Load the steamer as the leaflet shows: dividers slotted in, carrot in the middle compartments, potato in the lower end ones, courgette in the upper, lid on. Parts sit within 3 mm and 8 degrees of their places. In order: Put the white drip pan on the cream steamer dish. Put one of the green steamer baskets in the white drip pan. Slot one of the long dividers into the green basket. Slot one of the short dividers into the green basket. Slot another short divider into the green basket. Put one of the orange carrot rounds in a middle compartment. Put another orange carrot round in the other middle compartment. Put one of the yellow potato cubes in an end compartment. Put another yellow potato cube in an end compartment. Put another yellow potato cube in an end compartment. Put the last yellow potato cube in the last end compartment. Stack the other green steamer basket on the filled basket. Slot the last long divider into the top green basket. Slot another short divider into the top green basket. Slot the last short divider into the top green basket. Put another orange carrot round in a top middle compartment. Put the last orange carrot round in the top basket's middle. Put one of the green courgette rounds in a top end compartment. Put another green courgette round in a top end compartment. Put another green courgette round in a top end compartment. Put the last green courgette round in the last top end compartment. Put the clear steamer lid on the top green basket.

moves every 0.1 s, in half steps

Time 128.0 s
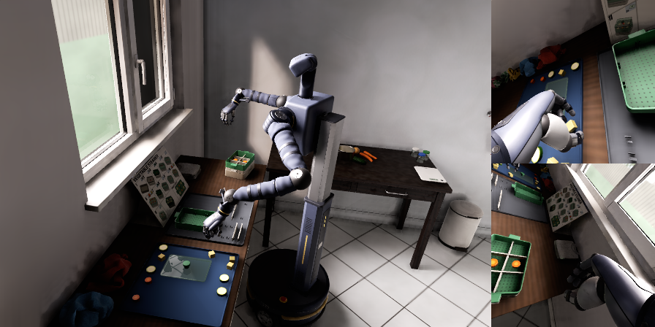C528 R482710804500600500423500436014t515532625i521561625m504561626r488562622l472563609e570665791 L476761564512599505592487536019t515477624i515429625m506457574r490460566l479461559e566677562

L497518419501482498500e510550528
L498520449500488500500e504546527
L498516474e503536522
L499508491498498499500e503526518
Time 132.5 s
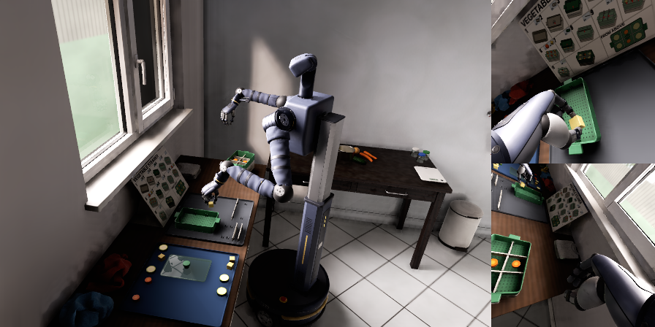C528 R482710804500600500423500436014t515532625i521561625m504561626r488562622l472563609e570665791 L468753623513599501598487513009t515469624i515436625m507455563r490457556l478458551e553707581

L532492607503512499500
L530492607500514500500
L530492605500512500500
L534492606501512498500e476532553
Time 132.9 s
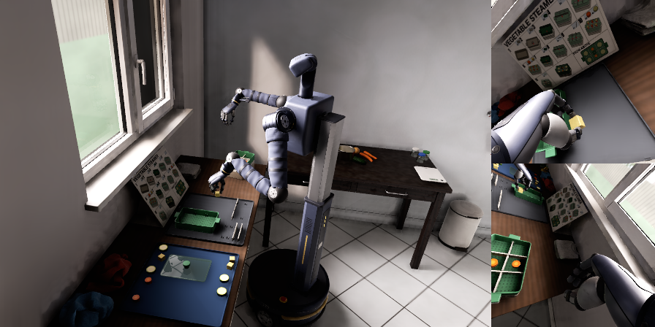C528 R482710804500600500423500436014t515532625i521561625m504561626r488562622l472563609e570665791 L476751650513599500599487503009t515469624i515435625m507455563r490457556l478458551e549715591

L536492607501514498500e477532558
L536490607502512501500e478532566
L536488607502512501500
L534490608501514498500
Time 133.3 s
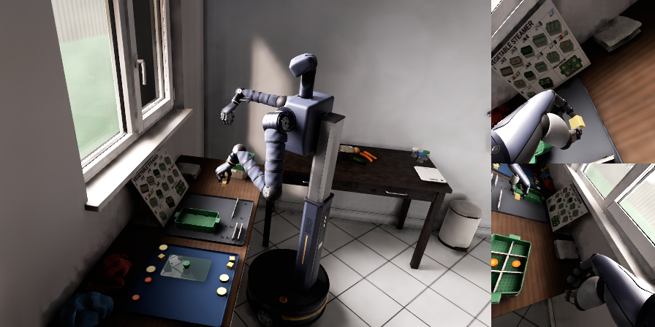C528 R482710804500600500423500436014t515532625i521561625m504561626r488562622l472563609e570665791 L483749671513599499599487494009t515469624i515435625m507455563r490457556l478458551e544722606

L531492609501514498500e475522582
L532492607500512500500e458514570
L532492606500512500500e443508563
L533496604501512498500e448504567
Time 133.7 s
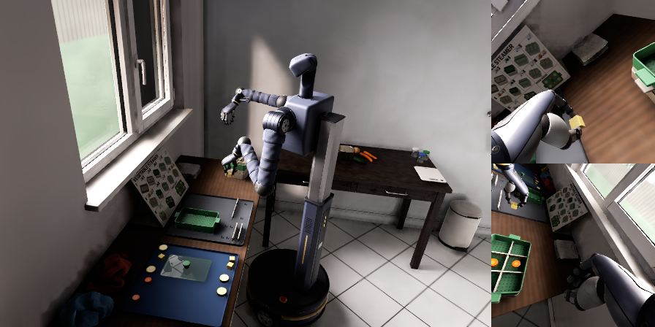C528 R482710804500600500423500436014t515532625i521561625m504561626r488562622l472563609e570665791 L491747698513599497598487483009t515469624i515435625m507455563r490457556l478458551e535725622

L535498604501512498500e472504579
L536496607502512501500e492502588
L536492609502512501500e498496590
L536490609501514498500
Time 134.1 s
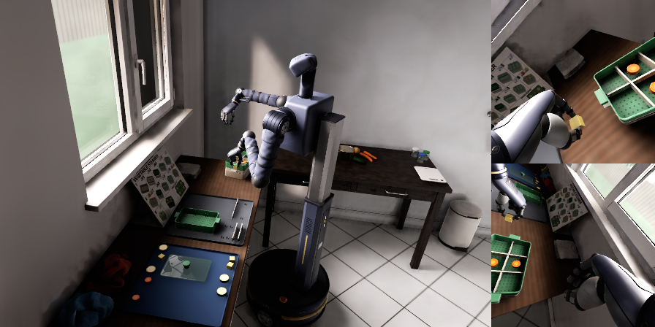C528 R482710804500600500423500436014t515532625i521561625m504561626r488562622l472563609e570665791 L498746721513599496596486474009t515469624i515436625m507455563r490457556l478458551e531725641

L534490606501514498500e484484587
L531492603502512501500e458476577
L526498593502510501500e444470566
L518506565503508499500e454474544
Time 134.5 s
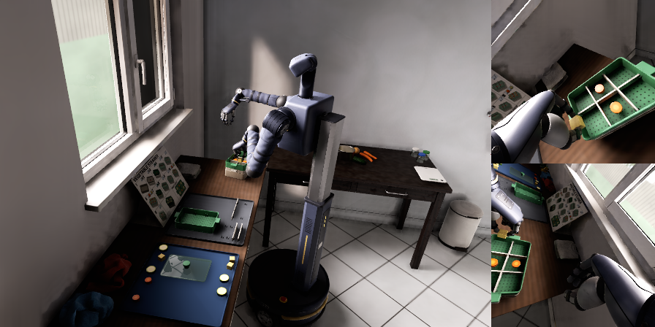C528 R482710804500600500423500436014t515532625i521561625m504561626r488562622l472563609e570665791 L505745743512599495593486466009t515469624i515436625m507455563r490457556l478458551e524720659

L511510535e467482523
L508508515501502498500e476490509
Le483494501
L500502500
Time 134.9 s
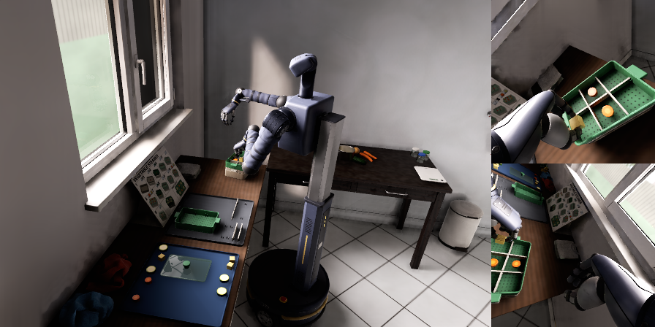C528 R482710804500600500423500436014t515532625i521561625m504561626r488562622l472563609e570665791 L506746746513599495592486465009t515469624i515436625m507455563r490457556l478458551e518717662

L500500500502500501500
hold
hold
hold
L500522500
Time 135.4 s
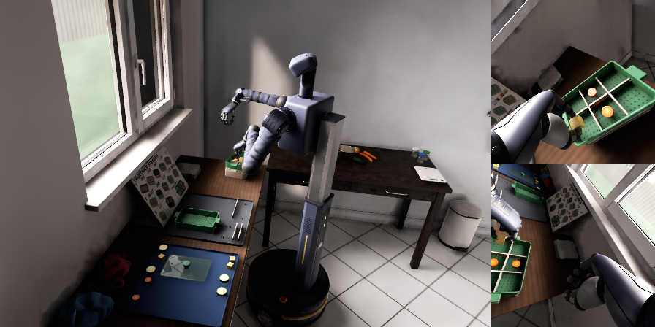C528 R482710804500600500423500436014t515532625i521561625m504561626r488562622l472563609e570665791 L506746746513599495593486465009t515469624i515436625m507455563r490457556l478458551e518717662

L500542500
L500544500
L500534500
L500520500
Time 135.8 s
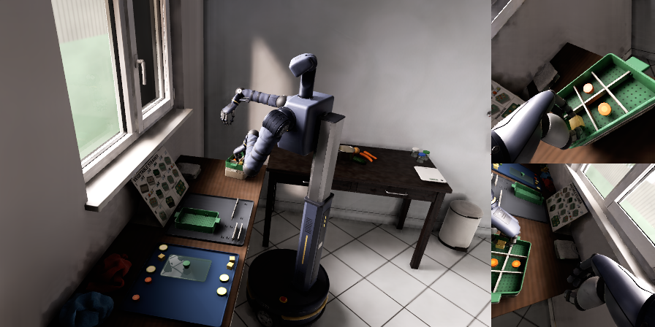C528 R482710804500600500423500436014t515532625i521561625m504561626r488562622l472563609e570665791 L506755746513599495592486465009t515469624i515436625m507455563r490457556l478458551e519718660

L500506500500500500500t502483495
hold
hold
hold
hold
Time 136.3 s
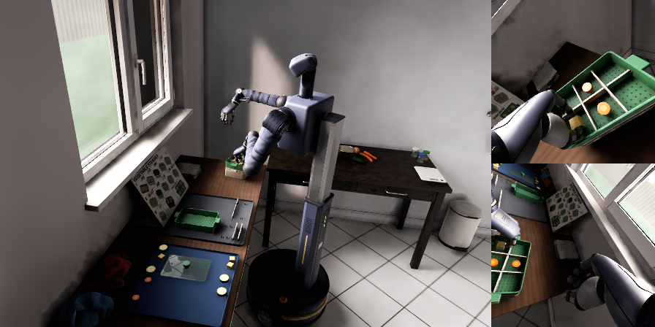C528 R482710804500600500423500436014t515532625i521561625m504561626r488562622l472563609e570665791 L506756746513599495592486465009t515469624i515436625m507455563r490457556l478458551e520719660

Le519506500
Lt502484495i503517494e537510502
Lt501492498i501509498
Lt499500500i499500500
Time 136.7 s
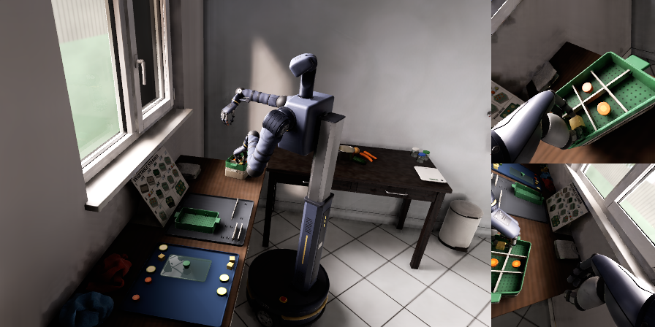C528 R482710804500600500423500436014t515532625i521561625m504561626r488562622l472563609e570665791 L506756746513599495592486465010t515469624i515435625m507455563r490457556l478458551e524720660

Lt500501500i500498500
Lt500503500i500497500
Lt500503500i500497500
L501500498i500498500
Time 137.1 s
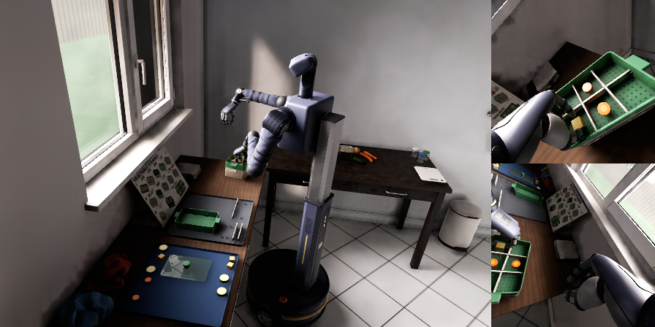C528 R482710804500600500423500436014t515532625i521561625m504561626r488562622l472563609e570665791 L506756746513599495592486465014t514472624i515432625m507455563r490457556l478458551e524720660

Lt500503500i500499500m500501504r500501502l500501501
Lm500502507r500502506l501502505
Lt501503500m500501508r500501504l500502504
Li500499500m500500506r500503505l501502504
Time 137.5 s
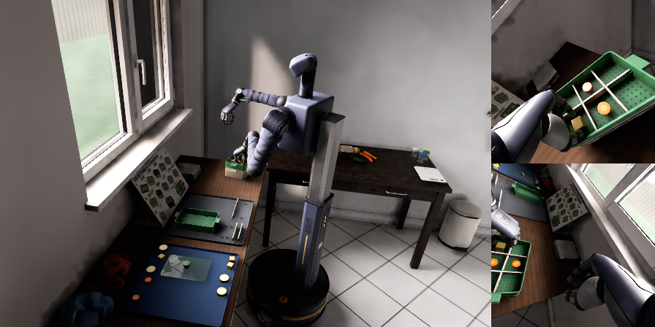C528 R482710804500600500423500436014t515532625i521561625m504561626r488562622l472563609e570665791 L506756746513599495592486465016t514475624i515431625m507457569r490459560l479460554e524720660

L502486501m500500502r500502504l500501505e507500504
L502462501m499500502
L498454480m499500502
L490466446500498500500r500500502
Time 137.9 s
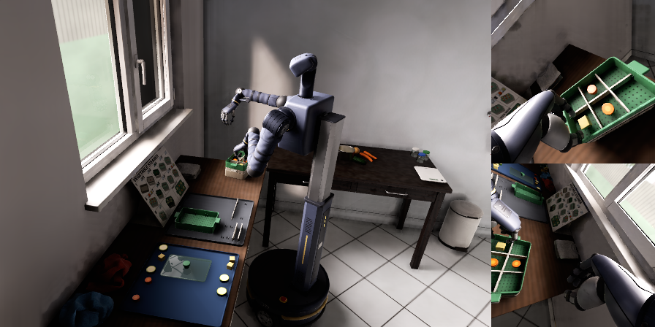C528 R482710804500600500423500436014t515532625i521561625m504561626r488562622l472563609e570665791 L506749745513599495593486465018t515476624i515430625m506457572r490461564l478461559e525720660

L487488418500494500500m500500502
L483504404500492500500r500499501
L483514398498494499500r500499501
L483518398498494499500e495510401
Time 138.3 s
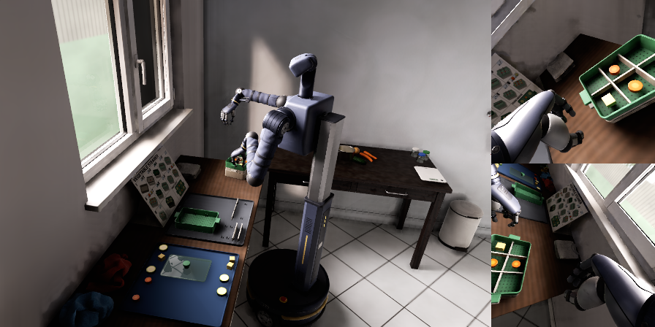C528 R482710804500600500423500436014t515532625i521561625m504561626r488562622l472563609e570665791 L502750722513599496594486469018t515476624i515430625m506457574r490460566l478461559e525724642

L483520398500494500500
L482522397500494500500
L480522394498494499500
L481520393498492499500
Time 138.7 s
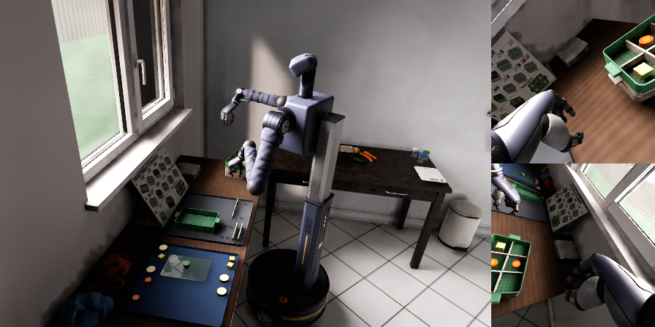C528 R482710804500600500423500436014t515532625i521561625m504561626r488562622l472563609e570665791 L498754699513599496596486474018t515476624i515430625m506457574r490460566l478461559e525723619

L483520393500492500500e503468389
L483518393500494500500
L483516393500494500500
L483518393500492500500
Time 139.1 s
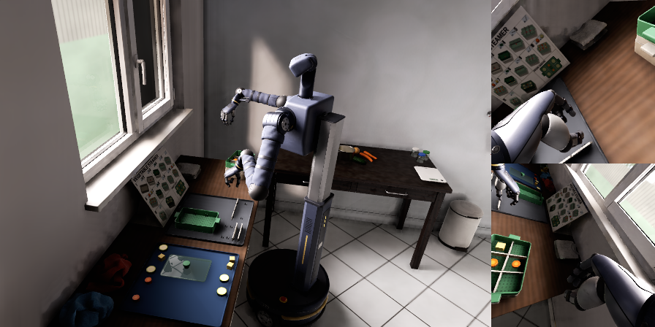C528 R482710804500600500423500436014t515532625i521561625m504561626r488562622l472563609e570665791 L495758675514599498597486479018t515476624i515430625m506457574r490460566l478461559e526714594

L484518396500492500500
L488516397497494501500e499424407
L491514394497494501500
L494512391500492500500
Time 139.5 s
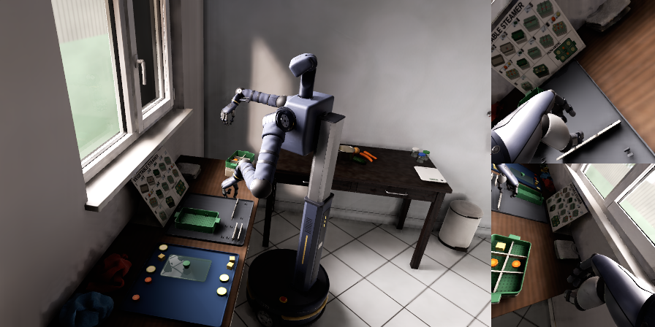C528 R482710804500600500423500436014t515532625i521561625m504561626r488562622l472563609e570665791 L492762652514599498598486484018t515476624i515430625m506457574r490460566l478461559e527697573

L497508394500494500500
L501504397500494500500
L505504396500494500500
L508504393500494500500
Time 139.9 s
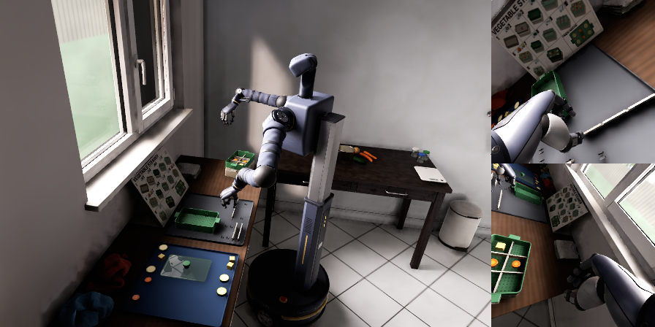C528 R482710804500600500423500436014t515532625i521561625m504561626r488562622l472563609e570665791 L492763631514599499598486488018t515476624i515430625m506457574r490460566l478461559e529675559

L508504408498494499500e601464475
L506504432497496501500e666526502
L506502449497496501500e653540521
L508500458e613530529
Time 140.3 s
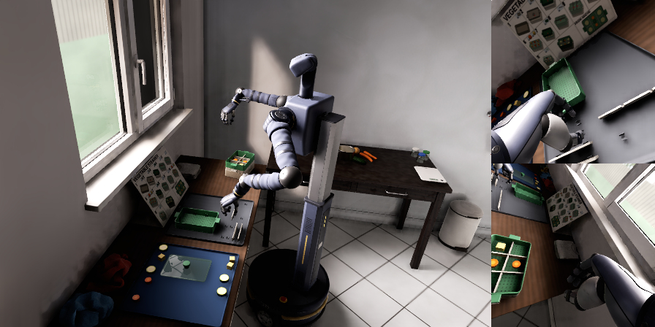C528 R482710804500600500423500436014t515532625i521561625m504561626r488562622l472563609e570665791 L494763614514599499599486492018t515476624i515430625m506457574r490460566l478461559e556674558

L504500461500498500500e587520529
L502502454500496500500e580516531
L503502427500496500500e589518542
L507502403499494502500e590516547
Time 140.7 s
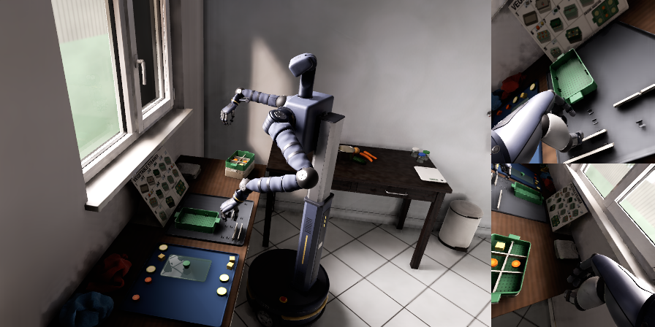C528 R482710804500600500423500436014t515532625i521561625m504561626r488562622l472563609e570665791 L494763601514599500599486495018t515476624i515430625m506457574r490460566l478461559e575678565

L512498394499494502500e570510542
L512496394500494500500e549504531
L507500395500494500500e529502520
L506502394498494499500e515502511
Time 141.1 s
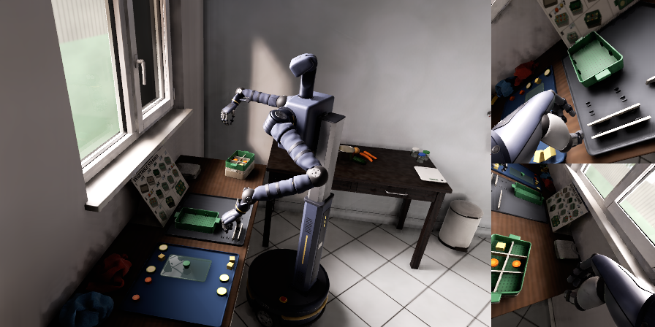C528 R482710804500600500423500436014t515532625i521561625m504561626r488562622l472563609e570665791 L497763580514599501599486499018t515476624i515430625m506457574r490460566l478461559e586679572

L509502391498494499500e506502506
L509500391500494500500e501512509
L507500397499494502500e497530516
L504504411497496501500e491544520
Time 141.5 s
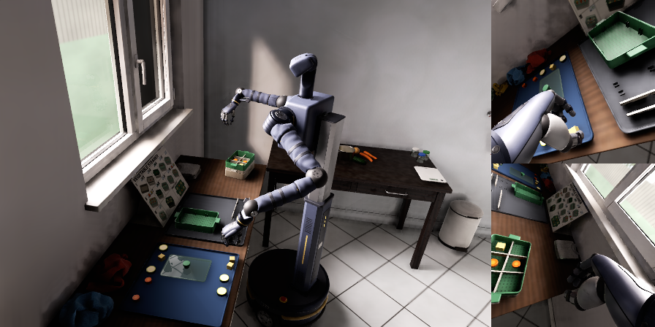C528 R482710804500600500423500436014t515532625i521561625m504561626r488562622l472563609e570665791 L499763554513599501599487504018t515476624i515430625m506457574r490460566l478461559e586682574

L503510440498498499500e487542519
L503512465500498500500e489524509
L502508482e493508502
L502502494498500499500
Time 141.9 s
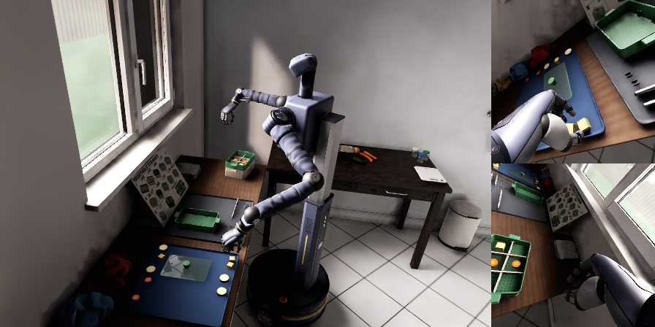C528 R482710804500600500423500436014t515532625i521561625m504561626r488562622l472563609e570665791 L499765547513599501599487505018t515476624i515430625m506457574r490460566l478461559e584687576

L501500498
hold
L500500500
hold
hold
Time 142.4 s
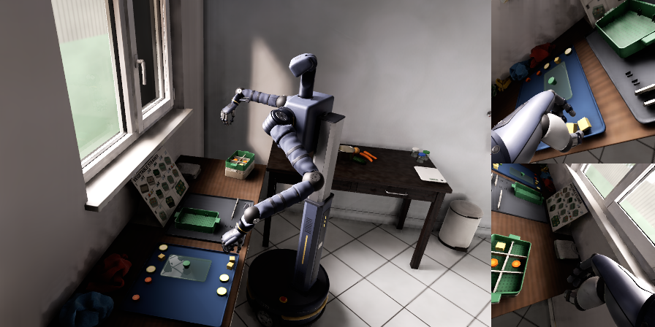C528 R482710804500600500423500436014t515532625i521561625m504561626r488562622l472563609e570665791 L499765547514599501599486505018t515476624i515430625m506457574r490460566l478461559e584687576

L500516500t500502500i500499500
L500532500
L498536499500502500500i500499500
L498530499
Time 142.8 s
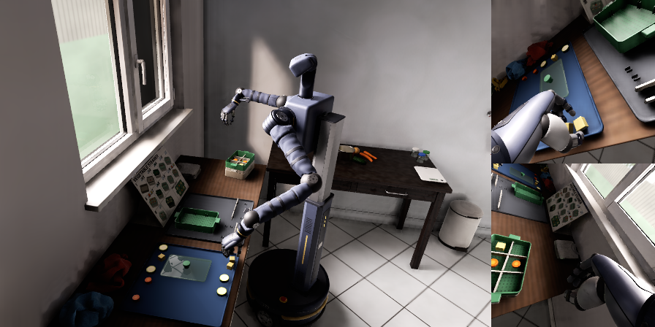C528 R482710804500600500423500436014t515532625i521561625m504561626r488562622l472563609e570665791 L499772547514599501599486504020t515478624i515429625m506457574r490460566l478461559e582690577

L500526500
L501522503
L499512502
hold
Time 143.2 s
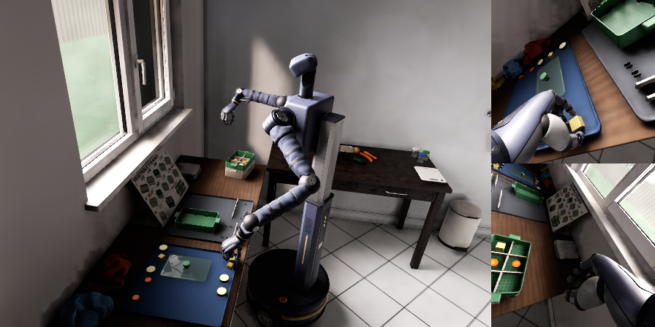C528 R482710804500600500423500436014t515532625i521561625m504561626r488562622l472563609e570665791 L499775547514599501599486504021t515478624i515428625m506457574r490460566l478461559e581692578

L500500500
hold
Lt500497500i500504500
Lt500496500i500505500
Li500505500
Lt500496500i500505500
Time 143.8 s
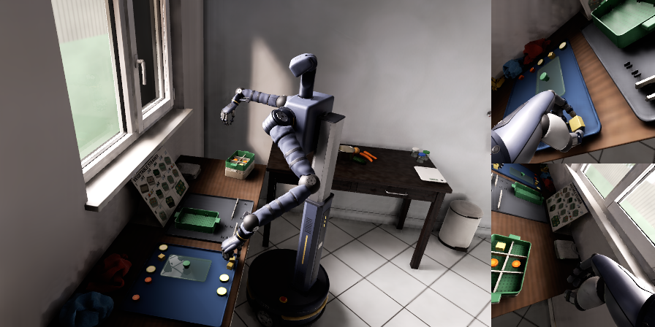C528 R482710804500600500423500436014t515532625i521561625m504561626r488562622l472563609e570665791 L499775547514599501599486504015t515475624i515432625m506457574r490460566l478461559e581692578

Li500504500
Lt500497500
Lt500496499i500506498
Lt501483495i502518494m500500498r500500498l501500498
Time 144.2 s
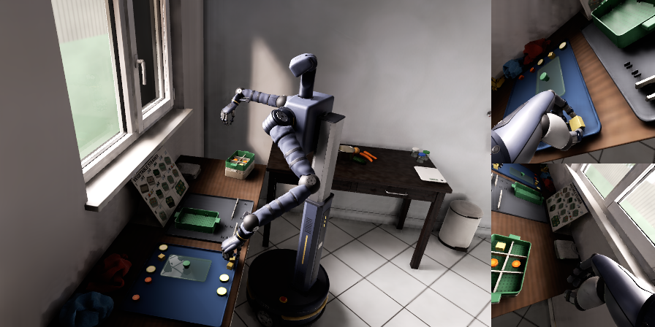C528 R482710804500600500423500436014t515532625i521561625m504561626r488562622l472563609e570665791 L499775547514599501599486504011t515472624i515436625m506457574r490460566l478461559e581692578

Lt503472490i505528488m500500497r500500497
Lt503473490m500500497l501499497
L500496500t503473490m500500497r500500497
L500478506500502500500t502475491i504525490m500500497r500500497l501500498
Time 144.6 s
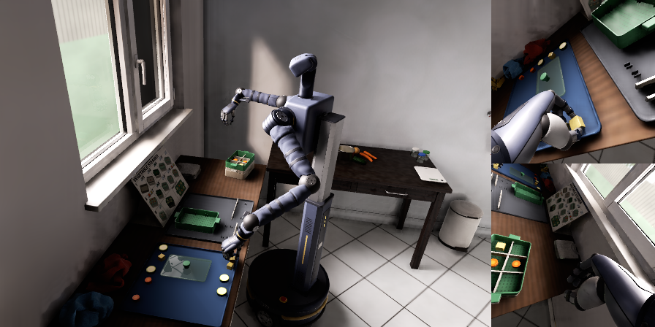C528 R482710804500600500423500436014t515532625i521561625m504561626r488562622l472563609e570665791 L499774547514599501599486504009t515470624i515437625m506457570r491460563l479460556e581692578

L501460517500504500500t502478492i504523491m500500497l500500498
L501460553500514500500t502481494i501520493m500500497r499500497l500500498
L500470589500524500500t508479493i493521491m500500497l500500498
L499480605500528500500m500500497r500500497l500499498
